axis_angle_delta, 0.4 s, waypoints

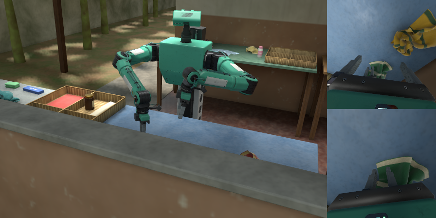R 710 7 50, 0 0 -100, 72 69 0, 26. L 674 212 203, 8 -20 -98, 92 39 0, 110. Base. Camera 2099 734 903, -84 -36 -41, -41 91 2

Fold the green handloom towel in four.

right position: -0.3 0.2 -3.2; rotation: 0.05 -0.04 1.00 5.0
left position: 0.0 0.0 0.0
base: 0.0 0.0 0.0
